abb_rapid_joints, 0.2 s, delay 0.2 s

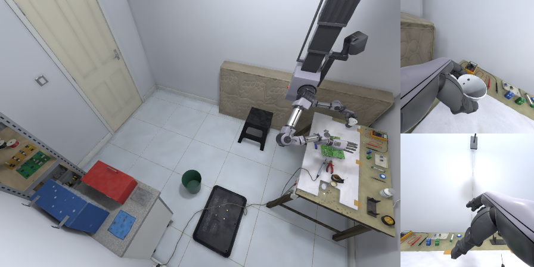R joints -25 59 131 156 26 -68, 458 -281 195, 67 47 -58, 74 -35 58, 96, tips 15 -12 123, 26 105 124, 5 106 125, -16 106 122, -40 102 103. L joints 3 -5 93 13 -35 47, 584 176 37, 49 -66 -57, -81 -59 0, 54, tips 15 -12 124, 24 -82 126, 5 -81 125, -13 -76 122, -34 -77 110. Torso joints 491. Base. Camera -179 -1428 1419, -31 52 -80, 90 43 -7
T_ROB_R: MoveAbsJ [-24.7,58.5,131.4,156.0,25.6,-68.1], vmax, fine, tool0;
T_ROB_R: g_MoveTo 96.0;
T_ROB_R: Set_thumb [15.0,-12.0,123.1];
T_ROB_R: Set_index [25.9,105.4,124.4];
T_ROB_R: Set_middle [5.0,106.2,125.3];
T_ROB_R: Set_ring [-16.1,106.2,121.7];
T_ROB_R: Set_little [-39.7,102.0,103.2];
T_ROB_L: MoveAbsJ [3.0,-5.2,93.2,12.8,-35.0,46.9], vmax, fine, tool0;
T_ROB_L: g_MoveTo 54.2;
T_ROB_L: Set_thumb [15.1,-12.3,124.5];
T_ROB_L: Set_index [23.7,-81.9,125.7];
T_ROB_L: Set_middle [5.0,-80.9,125.3];
T_ROB_L: Set_ring [-13.4,-76.3,121.7];
T_ROB_L: Set_little [-34.4,-77.2,109.5];
Set_torso [491.1];
Set_base [0.0,0.0,0.0];

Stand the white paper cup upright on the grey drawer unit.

T_ROB_R: MoveAbsJ [-24.7,58.6,131.4,155.8,25.7,-67.9], vmax, fine, tool0;
T_ROB_R: Set_thumb [15.0,-11.9,123.1];
T_ROB_L: MoveAbsJ [-0.3,1.2,107.6,11.8,-45.4,55.9], vmax, fine, tool0;
T_ROB_L: g_MoveTo 52.3;
T_ROB_L: Set_thumb [15.0,-13.1,124.4];
T_ROB_L: Set_index [23.7,-80.2,125.7];
T_ROB_L: Set_middle [5.0,-79.9,125.3];
T_ROB_L: Set_ring [-13.5,-75.7,121.7];
T_ROB_L: Set_little [-34.5,-76.8,109.5];
